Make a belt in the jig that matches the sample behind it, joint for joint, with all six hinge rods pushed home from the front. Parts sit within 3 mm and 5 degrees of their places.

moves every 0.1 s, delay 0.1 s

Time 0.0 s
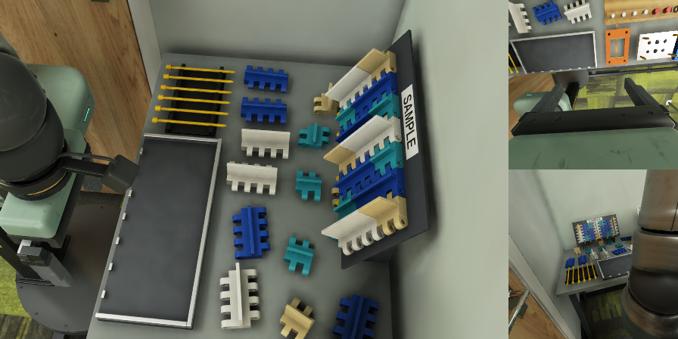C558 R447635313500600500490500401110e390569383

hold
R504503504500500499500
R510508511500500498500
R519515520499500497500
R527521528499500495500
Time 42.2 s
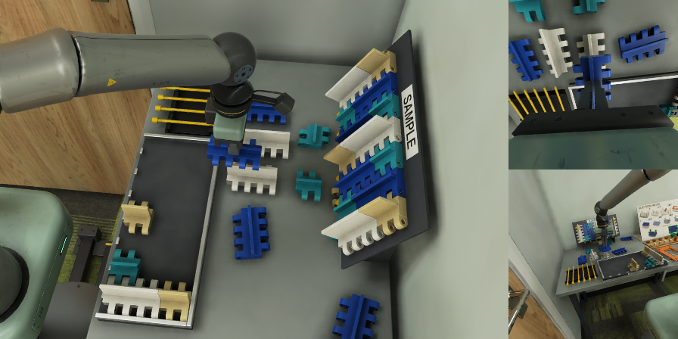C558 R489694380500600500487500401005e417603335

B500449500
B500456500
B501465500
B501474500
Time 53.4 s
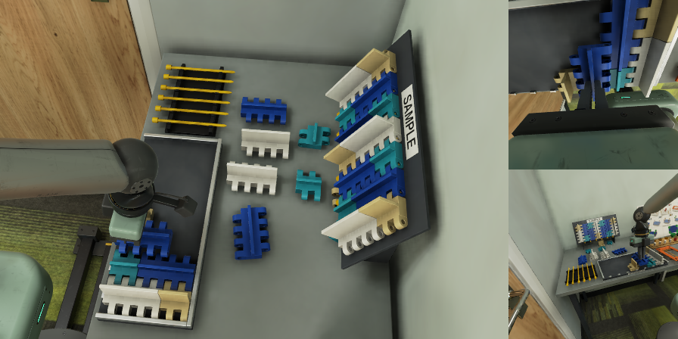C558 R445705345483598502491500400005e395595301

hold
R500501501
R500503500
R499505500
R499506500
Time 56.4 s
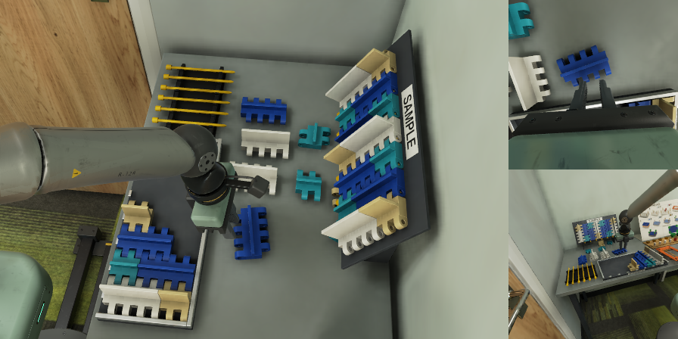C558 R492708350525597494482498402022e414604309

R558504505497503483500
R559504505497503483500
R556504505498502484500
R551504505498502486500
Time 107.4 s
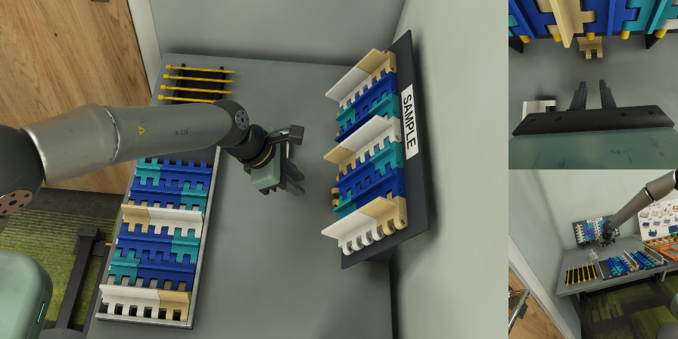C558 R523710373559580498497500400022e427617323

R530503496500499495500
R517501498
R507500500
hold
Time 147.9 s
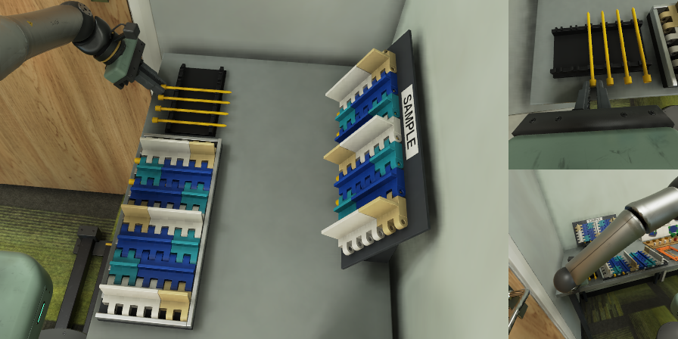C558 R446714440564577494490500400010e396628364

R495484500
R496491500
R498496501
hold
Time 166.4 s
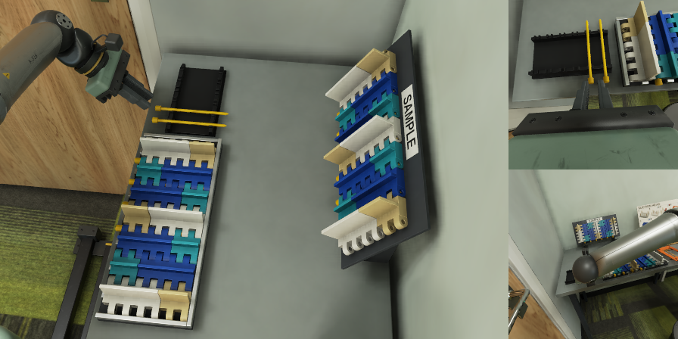C558 R442709424564577493490499400015e391644341

hold
hold
hold
R503509500500500500505
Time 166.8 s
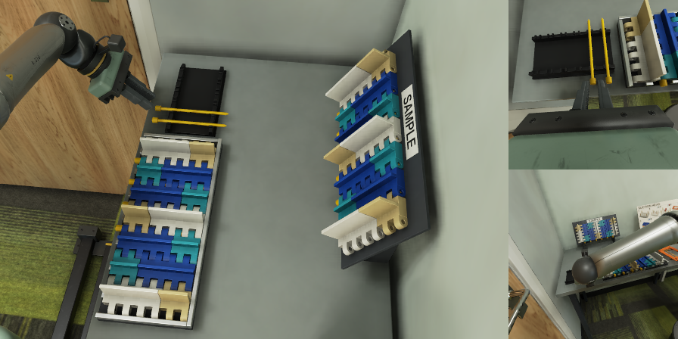C558 R443709425564577494490500400015e391645341

R506517500
R506516500
R503509500
R501505500
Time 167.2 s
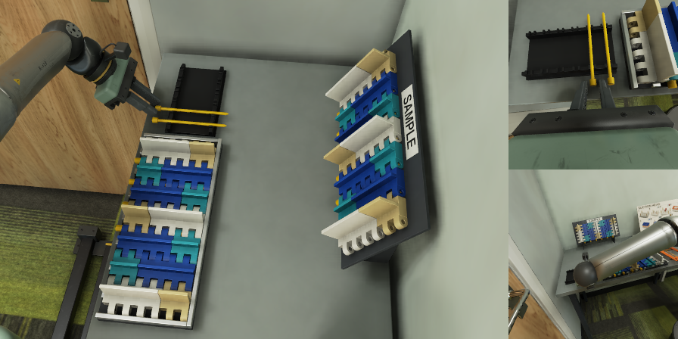C558 R445715425564577494490500400020e392648342

hold
hold
R500500500500500500480
hold
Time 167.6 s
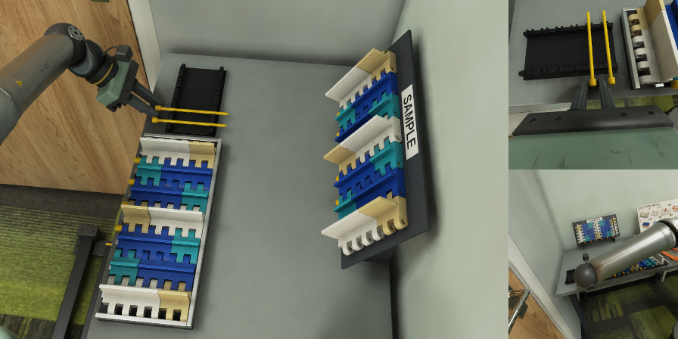C558 R445716425564577494490500400011e392648342

hold
hold
R500498500
R498490500
R496483500
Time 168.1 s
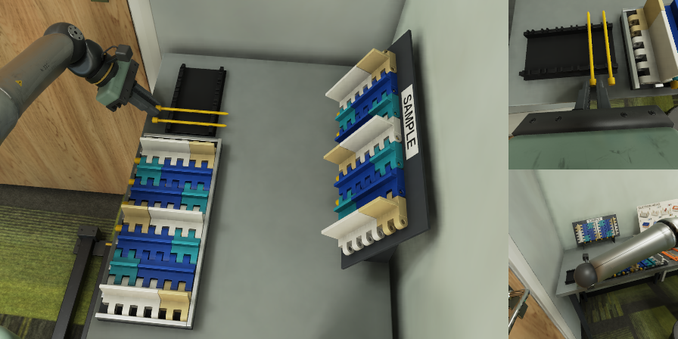C558 R445715425564577493490500400010e392648342

R495485500
R496490501
R498495501
hold
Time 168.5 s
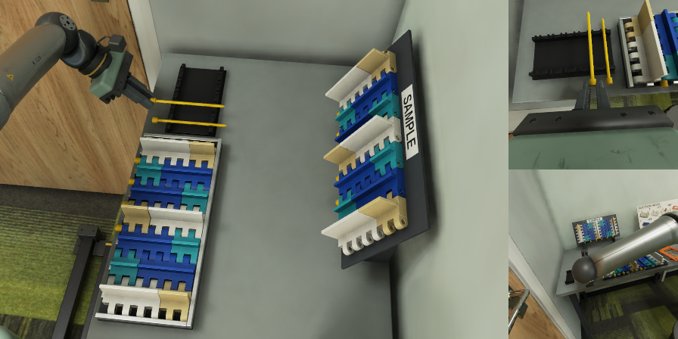C558 R443709425564577494490500400010e391645341

hold
hold
R500490500
R499479497
R491476486e500473485
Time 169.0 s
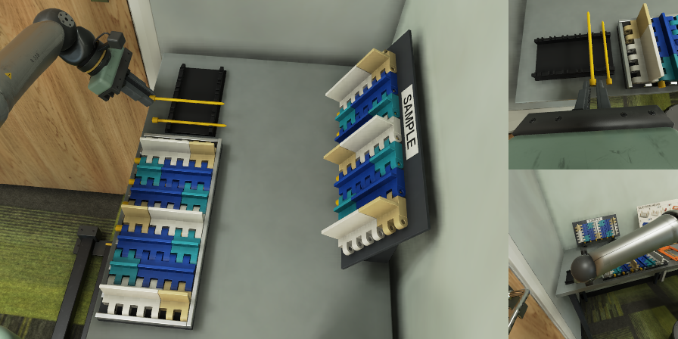C558 R443705424564577494491500400010e391643340

R483480473e498459475
R476488462
R473497455
R472501452
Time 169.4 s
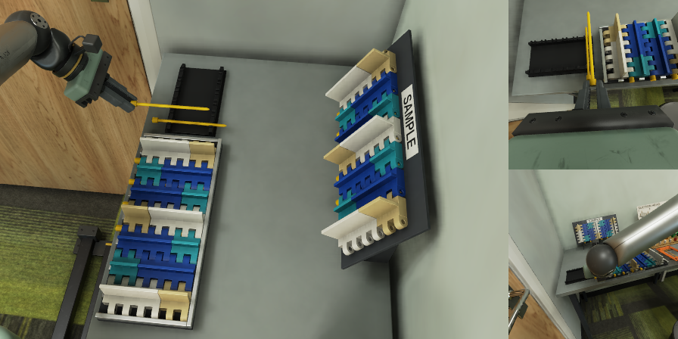C558 R433699409564576494491500400010e388624327

R471502452
R470503453
R471502453
R471502453
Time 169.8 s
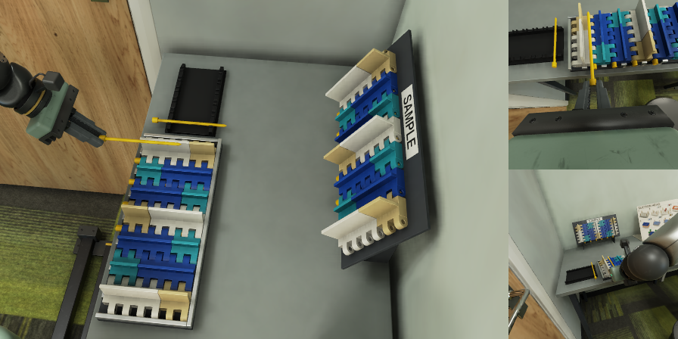C558 R421700388564576494491500400010e381609313

R470502453
R470502453
R471502453
R471502453
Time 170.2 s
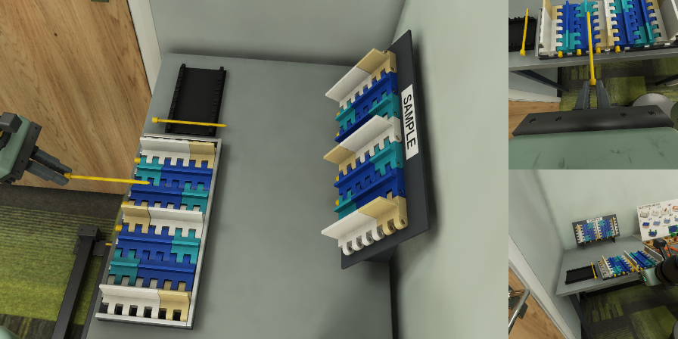C558 R409701369564576494491500400010e376602302

R471503454
R471507455
R474513459
R483525474
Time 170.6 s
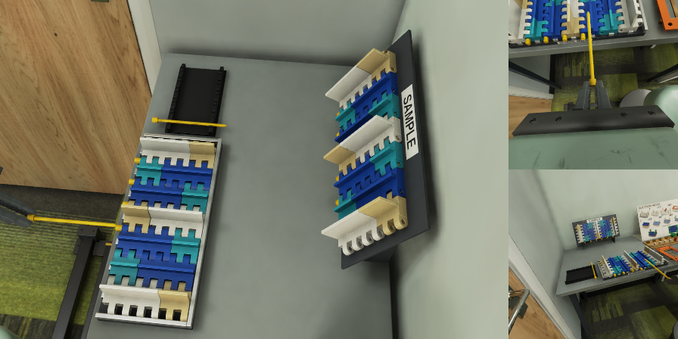C558 R397703349564576494491500400010e370596289

R492534490
R498529498
R499516500
R500506500
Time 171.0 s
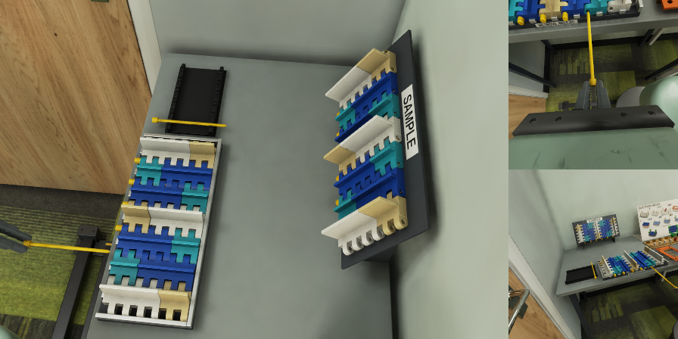C558 R394716344564577493490500400010e370598295

R500502500
hold
hold
R506500500
R512500499
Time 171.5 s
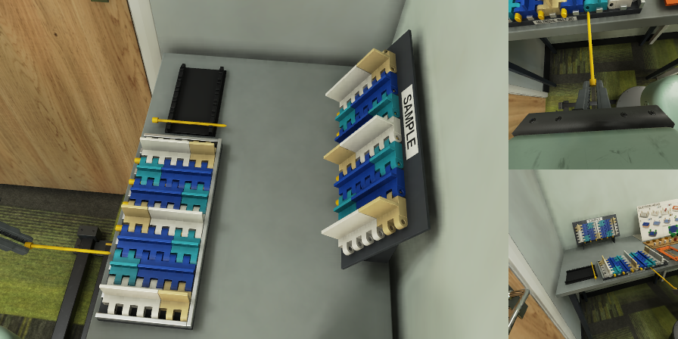C558 R394716344564577494490500400010e370598295

R516500498
R519500498
R526500498
R533499497
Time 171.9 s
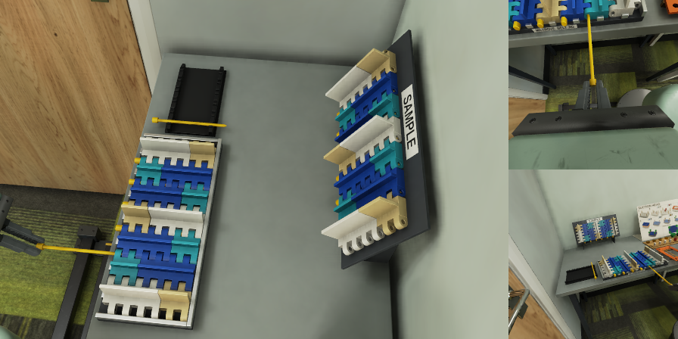C558 R402716343564577493490499400010e373598294

R537499496
R537500496
R537500496
R537500496
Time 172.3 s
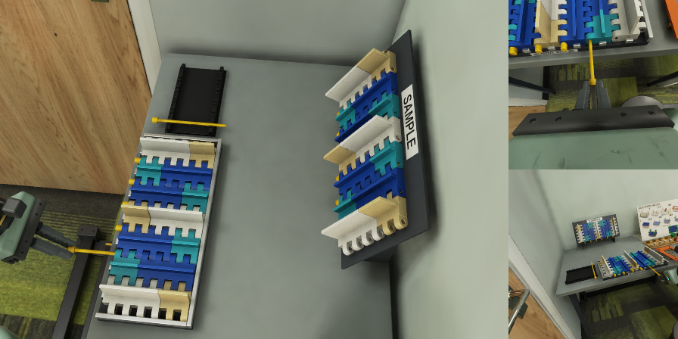C558 R416716342564577493490500400010e376598292

R532500497
R525499498
R517499498
R511500499
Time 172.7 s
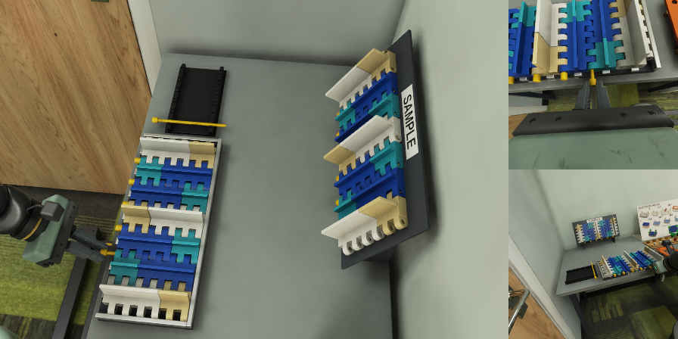C558 R431716340564577494490500400010e381598292

R505500500
R502500500
hold
hold
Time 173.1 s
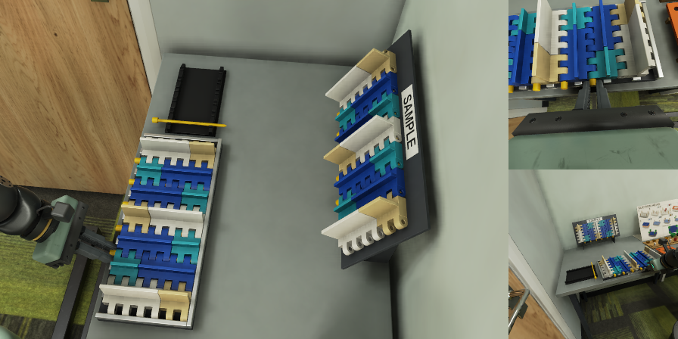C558 R433716340564577494490500400010e381598292

R500500500500500500510
R500500500500500500505
hold
hold
